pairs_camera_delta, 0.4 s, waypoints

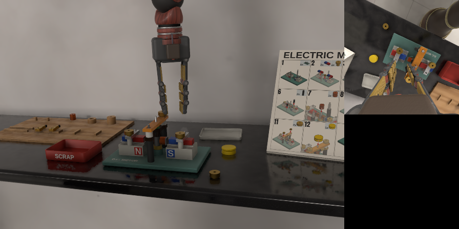R 5 -24 987, 6 97 25, -99 9 -14, 35. Camera 376, -5 -97 -26

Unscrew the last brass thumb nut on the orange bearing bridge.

position x=-30 y=-17 z=+43 rotation rx=+2.4 ry=+38.7 rz=+10.6
